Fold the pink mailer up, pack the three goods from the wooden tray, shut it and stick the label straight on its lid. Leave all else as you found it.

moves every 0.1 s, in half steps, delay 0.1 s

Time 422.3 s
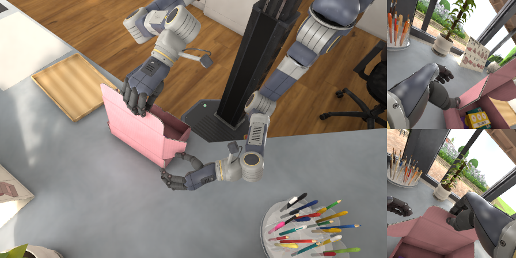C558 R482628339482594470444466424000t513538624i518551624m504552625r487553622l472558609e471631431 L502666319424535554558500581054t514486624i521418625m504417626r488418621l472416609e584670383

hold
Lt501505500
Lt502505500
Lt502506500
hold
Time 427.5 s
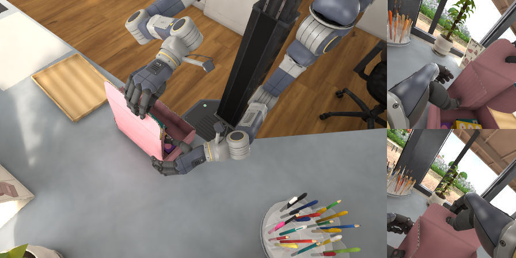C558 R482628338472584454450447432000t515539624i522554625m504552625r488553621l473556609e471637437 L494665329418534545548500588057t515489624i521418625m504417626r488418621l472416609e589673392

hold
L498498504t500495500i500505500m500506499r500505500l500504500
L491498511500504500500
L485498513500508500500t500495500i500505500m500505500r500505500l500504500
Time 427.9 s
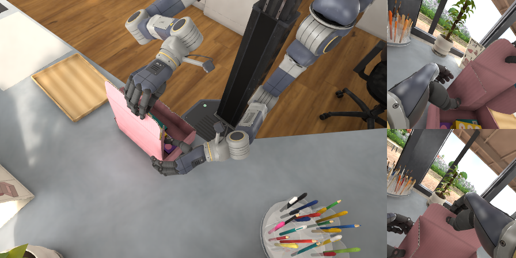C558 R482628338472584454450447432000t515539624i522554625m504552625r488553621l473556609e471637437 L493665330418534546549500587049t514485624i521421625m504422625r488421621l472419609e589673392

L485498513501506502500t501501500i500505500m500505500r500505500l500504500
Rt507526488i498486494r500496498 L486498512501506502500i500505500l500504500
L489498509i500505500m500505500r500504500l500504500
L494498505500502500500i500505500m500505500r500504500l500504500
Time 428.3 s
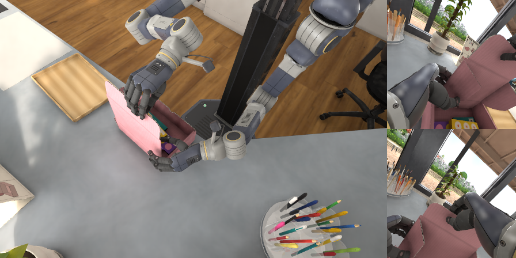C558 R482629338472584454449447432000t515540624i521554625m504552625r488552621l473555609e471637437 L490665332420534550553500585045t514486624i521427625m504426625r488426621l472423609e587672391

Rt506526488i500484493r500498499l500501500 Li500505500m500505500r500499500l500499500
Li500505500m500505500r500499500l500499500
Li500505500m500499500
Rt504526488i496487494 Lt501489499i500504499m500503499r500501500
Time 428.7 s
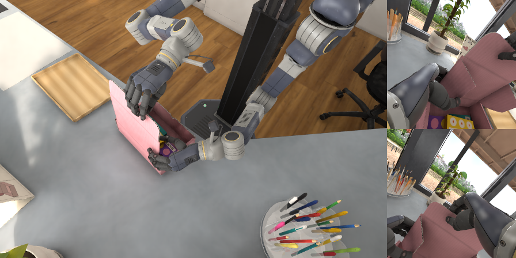C558 R482629338472584454449447433000t518540624i525553625m504551625r487551620l474555608e471637437 L490665332420534550553500584042t514487624i521431626m504429626r488426621l472423609e587672390

Lt502477496i499509497m500506498r500502500
Lt503467492i499515495m500510497r500503500l500501500
Lt503475494i499517495m501511497r500504500
Ri497485493l501500500 Lt502484495i500519494m501513496
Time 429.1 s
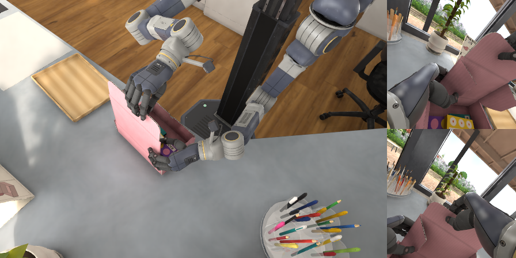C558 R482629338472584454449447432000t517540624i523554625m504552625r487552621l473556609e471638437 L490665332420534550553500585014t516464620i520436624m504434624r488428621l472423609e587672391

L501498504t500491498i500518495m501512497r500503499l500501500
Lt500492498i500516495m500510498r500503499
L501498504t500490497i499516495m500509498l500501500
Rt503525489 Lt500488496i499516494m500510497l500501500
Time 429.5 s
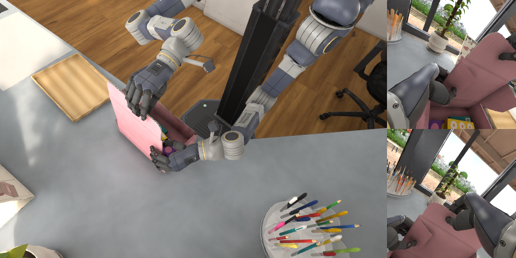C558 R482629338472585454449447432000t517540624i523554625m504552625r487552621l474557609e471637437 L490665332420534550553500585003t516461621i521444624m504442624r488433620l472424609e587672390

Lt500487495i499517493m500510496r500501500
Lt500486495i499518493m500511496r500501500l500501500
Ll500501500
Rt502525489l502499499 Lr500501500
Lr500501500l500501500
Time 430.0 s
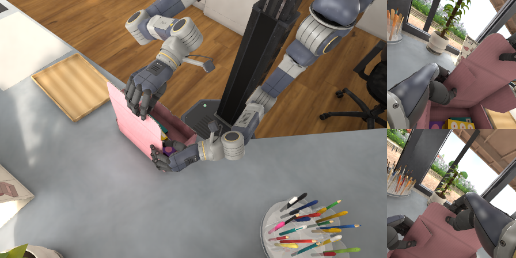C558 R482629338472585454449447432000t517540624i523554625m504552625r487552621l474557609e471637437 L490665332420534550553500585002t516462622i525446625m503444624r488434620l472426609e587672390

R504506502497500503500 L501498507500502500500
R509506508492500507500l501500500
R513508512489502509500
R515510514488502511500
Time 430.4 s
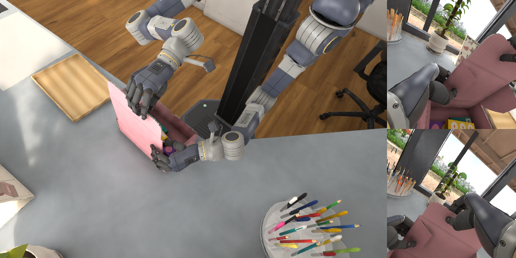C558 R483629339470582452450443434000t517540624i523554625m504552625r487552621l474557609e471640439 L490665332421534550554500584002t516463622i525446624m503445624r488435620l472426609e587672390

R515514514488500511500
R515518514489500512500 L498500504t500483493r500501500l500501500
R513520512491500511500
R513524512489500509500
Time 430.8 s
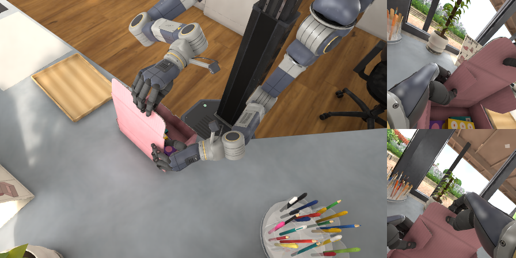C558 R485629342464575444455434440000t517541624i524554625m504552626r487553621l474558609e473645443 L490665332421534551554500584003t515464622i525447624m503445624r488435620l473427609e587672390

R513528512489500509500t501523490i496483493m501491495r501497499
R511532509491500508500e510522526
R507532508494502505500t502527486i497484493l498501500
R501526502 Lm501510494r500501500l500501500
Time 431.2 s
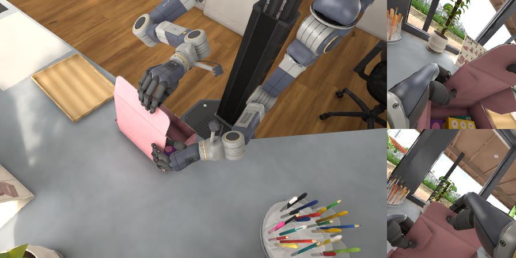C558 R488631345458566438461425446000t516543623i520556626m504554626r487554622l474559609e474649448 L490665332421534551554500584003t514464622i525448624m503444625r488436620l473427609e586672390

hold
R497520497502500499500
R497520497
Rt503523488i500481492l501499500 Lt502482493i495514492r500501500l500502500
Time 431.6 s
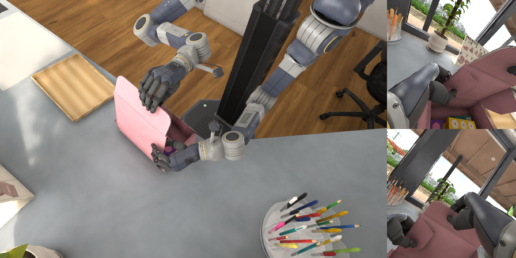C558 R488632345458565437462424447000t516545622i520557626m504555626r487555622l473560609e475649449 L490665332421534551554500584003t514464622i525448624m503444624r488436620l473428609e586672390

hold
hold
Lt504483494i500514494m502511494r500501500l500502500
hold
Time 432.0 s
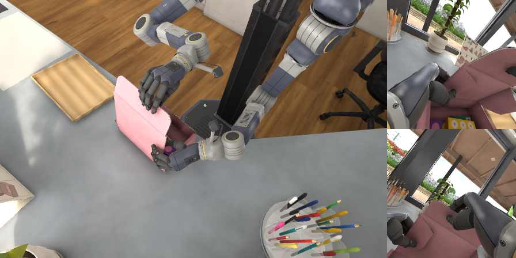C558 R488632346458565437461424447000t517544622i524557626m505555626r487555622l474559609e475649449 L490664332421534551554500584003t513463622i520447624m504444624r488438620l473430609e586672390

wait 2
Lm500510495r500501500l500502500
R502520499
R505524503
R507526505501502502500 Li499514493m501511494r500501500l500502500
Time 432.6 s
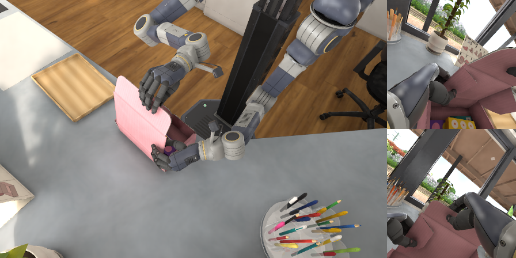C558 R489632346458565437462424447000t517545622i524557626m505555626r487555622l474559609e475650449 L490665332421534551554500584003t513464622i521447624m504444624r488439620l473432609e586672390

R505528503
R503530503502500499500
R503532503502500499500 Lt505482493r500502500l500502500
R501534502
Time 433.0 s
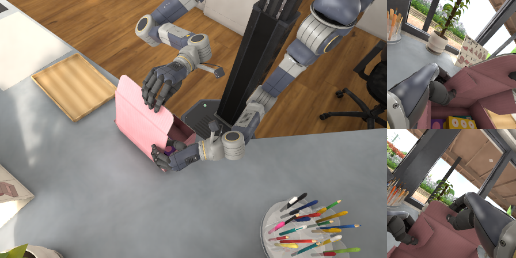C558 R490633348457563435463422449000t517545622i524557626m505555626r487555622l474559609e476652451 L490665332421534551554500584003t512464622i519448624m504444624r488438621l473434609e586672390

R500536500503502500500
R499534498 Lt506482493r500504499l500502499
hold
R495530494
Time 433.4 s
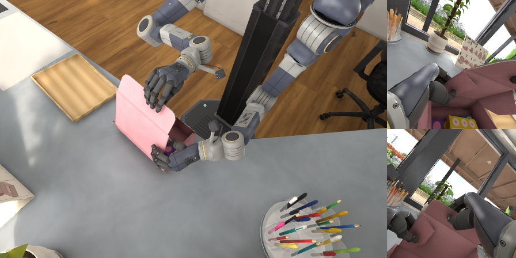C558 R491634349456562435464421450000t518546621i525558626m505556627r487556622l474559609e477653453 L490665332421534551554501584003t512464622i519448624m504444624r487439621l473434609e586672390

hold
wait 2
R498528494498500501500 Lt508482493i501512494l499501500
R498526494492500507500
R498524494492502509500
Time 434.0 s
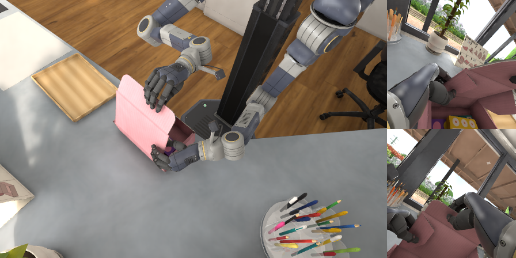C558 R491634349454558433466419452000t517546621i525558626m505556627r487556622l474559609e477654455 L490665332421534551554501584003t513464622i521448624m504444624r487439621l473434609e586672390

R498522494492502509500e502504511
R499520496489500509500
R499516496488500511500 Li498513494r501504499l500502500
R500516497489500512500
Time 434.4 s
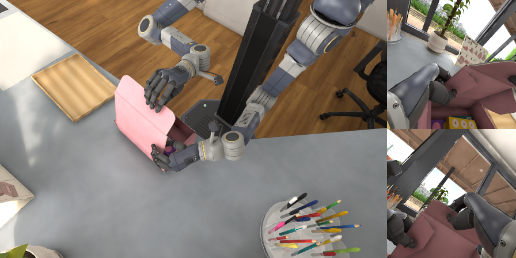C558 R490635348449547428474412460000t517546621i525558626m504556627r487556622l474559609e478655457 L490665332421534551554500584003t514464622i522448624m504444624r487440621l472435609e586672390

R500516497489500512500i495482492l499499500
R502516499488500511500
R500514500488500511500
R497514500486500512500 Lr500503499l500501500
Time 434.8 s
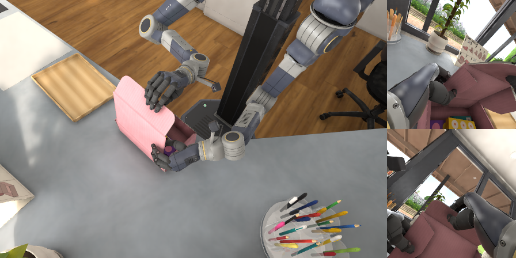C558 R490635348445534423484406470000t516546621i520558626m504556627r487556622l472559609e478656459 L490665332421534551554500584003t515464622i523448624m504445624r488441621l472436609e586672390

R497512500486500512500i500481492l501498499
R498510501
R500508500497502500500
R500506500
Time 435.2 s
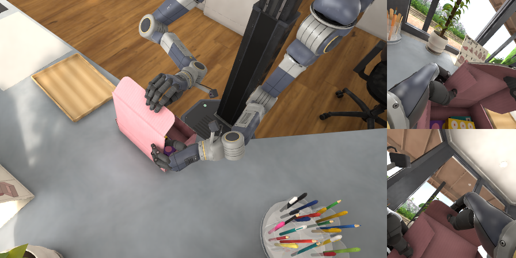C558 R490636348444526422490404476000t517546621i521558626m504556627r487555622l473559609e478656460 L490665332421534551554500584003t515464622i523447624m504445624r488442620l472437609e586672390

hold
hold
R500512503 Lt504483494i497514493r500503498l500501500
R502518506
R502522506
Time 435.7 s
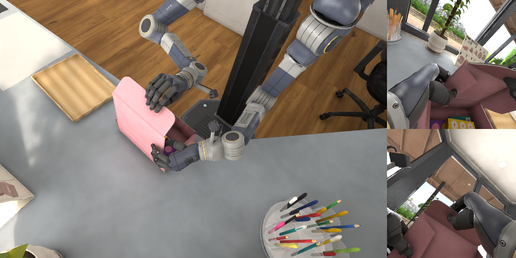C558 R490637348443525422489403476000t517546621i521558626m504556627r487556622l473559609e479656461 L490665332421534551554500584003t515464622i522447624m504445624r488442620l472438609e586672390

R503524503
R501526502i498482493l500500501
R501528502
R500528500e500500500
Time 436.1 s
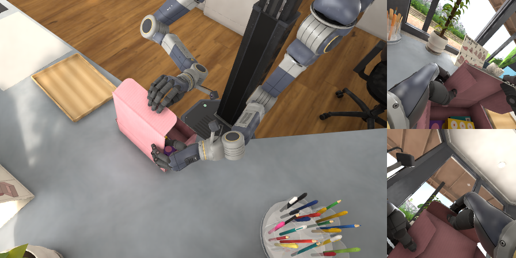C558 R491640349443525422490403477000t517545622i520558626m504556627r487555622l473558609e479657461 L490665332421533551554500584003t515464622i521447624m504445624r488442620l472438609e586672390

R498528501t502523488r501495498l500498499
hold
R497514500
hold
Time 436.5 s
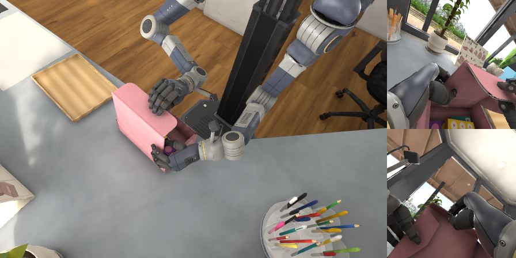C558 R492643349443525422490403477000t516544623i519557626m504556627r487555622l473557608e479657461 L490664332421533551554500584003t515464622i521447624m504445624r488442620l472438609e586671390

Rt502526486i501483493r500497499
hold
hold
Ri498486494m500488494
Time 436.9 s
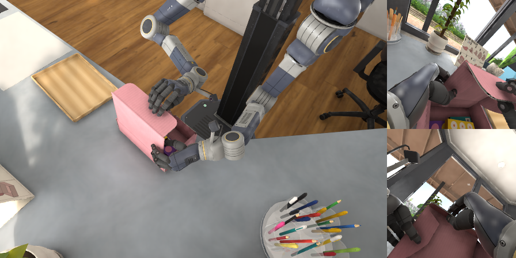C558 R491643349443525422490403477000t517543623i523557626m504556627r487555622l473557608e479657461 L490664332421533551554500584003t515464622i521447624m504445624r488442620l472438609e586671390

Lt504483494i499513494m500509495l500501500
Lt503487496i499510496m500507497r500502499
L505502496500502497500t501496499i500504499m500502499r500501500
L511502491500506497500t500501500i500499500m501499500r500499500l500498500
L514502485499506498500t500502500i500498500m501498500r500498500l500497500
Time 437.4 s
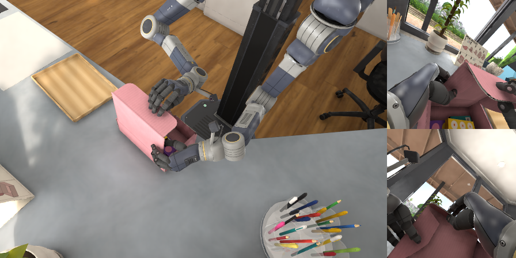C558 R491643349443525422490403477000t517544623i522557626m503556627r487555622l473557608e479657461 L491665332423534553557500582006t515466623i521445625m504444625r488442620l473438609e585671389

L515500481499506498500t500503499i500497499m500497499r500496500l500495500
L520498477499508498500t500503500i500496500m500496500r500495500l500495500
L523498475500512500500t500512500i500485500m500488500r500487501l500489500e478488474
L523500472500514500500t500523501i500481501m500478501r500480502l500486500
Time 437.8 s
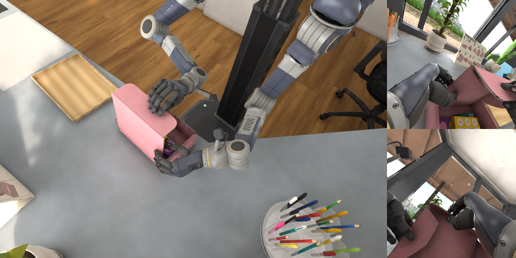C558 R491643349443525422490403477000t516544623i522557626m503556627r487555622l473557608e479657461 L495665327427535559563500578025t515475623i521435625m505435624r488432620l473429609e582669385

L523500472500514500500t500533500i500476501m500474501r500475502l500477499
L520508477500516500500t501525501i500474501m499473501r500477502l499476496
L517514485500518500500t500521499i500473500m500478501r500479500l499478493
L518514490500518500500m500481500r500485499l500487494
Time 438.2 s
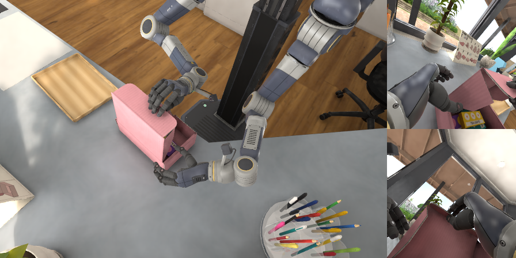C558 R491643349443525422490403477000t516544623i522557626m503556627r487555622l473557608e479657461 L500667322435534568572500569092t515508624i521401626m504402626r488402623l472400604e579666377

L517514493499518498500r500489499
L510522502499518498500i500496498r500494499l500497499
L502530511500516500500
L499532514500516500500
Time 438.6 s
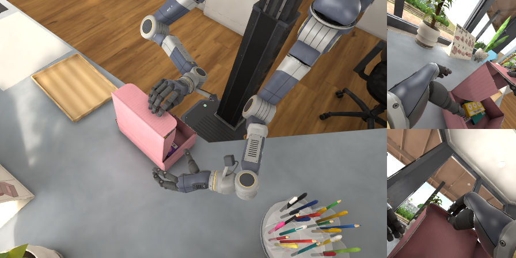C558 R491643349443525422490403477000t516544623i522557626m503556627r487555622l473557608e479657461 L502673323445535576581500559096t515512623i521398625m504394626r488394621l472395602e578663371

Rt501527485i499486495m501488495 L499532514500518500500r500499500
L498536515500518500500
L499534517500518500500
L500528516499514498500
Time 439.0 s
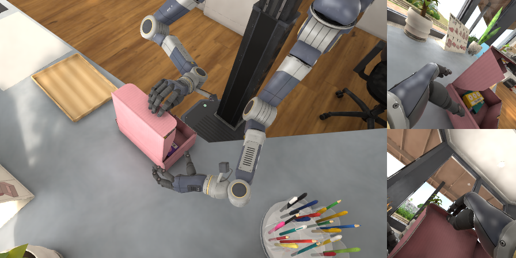C558 R491643349443525422490403477000t516544623i523557626m503557627r487555622l473557608e479657461 L502679326455534582588500548096t515512623i521399626m504394626r488393621l472395602e577661367

L502522514499510498500
L500520516500508500500
L498518515500508500500
L496516514500508500500
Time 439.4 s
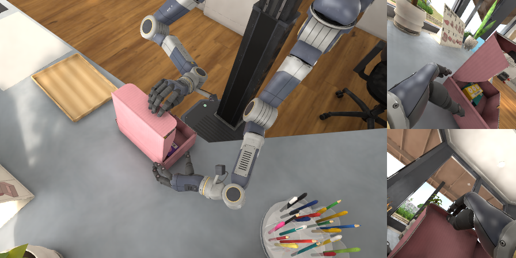C558 R491643349443525422490403477000t516544623i523557626m503557627r487555622l473557608e479657461 L502684330461535585591500542096t515512623i521399626m504394626r488393621l472395602e577660365

L498514513500508500500
Ri498487495r500498499 L499508508
L500502503500502500500
hold
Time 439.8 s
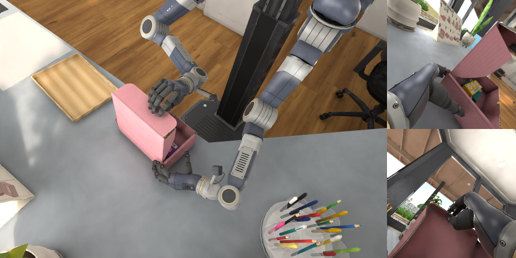C558 R491643349443525422490403477000t516544623i522557626m503557627r486556622l473557608e479657461 L502686331464534587593500538096t515512623i521399626m504394626r488393621l472395602e576659364

hold
hold
hold
L500500503
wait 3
L505486482500486500500t500492502i500506500m500508500r500509500l500506503
L511476464500472500500t500489502i500509500m500512500r500512500l500509505
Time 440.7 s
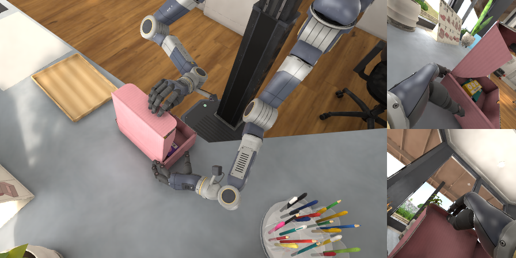C558 R491643349443525422490403477000t516544623i522557626m503557627r486556622l473557608e479657461 L502685330461534585591500542096t515510624i521399626m504396626r488395622l472397603e577660365

L514474456500466500500t500487501i500509500m500511500r500512500
Rt501528485i499486495r500499500 L516474457500466500500t500490499i500509499m500511499r500512500l500505503
L515472481500468500500t500492499i500503499m500510499r500505500l501509503
L515470511500470500500t500497500i500504500m500505500r500505500l501505502
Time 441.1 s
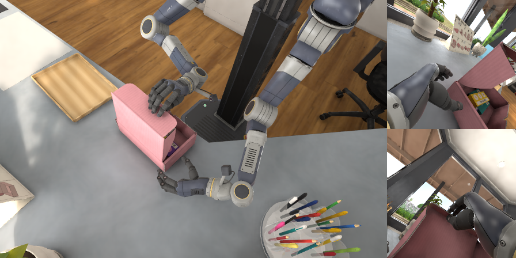C558 R491643349443525422490403477000t516544623i523557626m503557627r486556622l473557608e479657461 L504680321443535574579500561071t515496624i521411625m504409625r488410622l472405607e580665373

L514466522500472500500t500496500i500502500r500504500l500505502
L514466522500472500500t500488500i500507500m500502500
L516468521500472500500t500497500i500502500m500501500r500502500
L516470521498472501500t501488500i500507500m500505500l500501500
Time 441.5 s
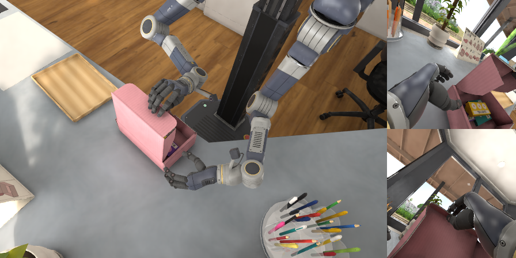C558 R491643349443525422490403477000t516544623i523558626m503557627r486556623l473557608e479657461 L507673325428535559563499577058t515488624i521416625m504414625r488414622l472411609e588671387

L513468521500470503500t500505500i500498500m500501500l500498499
L510468520501470502500i500498500l500499499
L501470526500470500500l500501500
L494470532500470500500t500503500l500501500
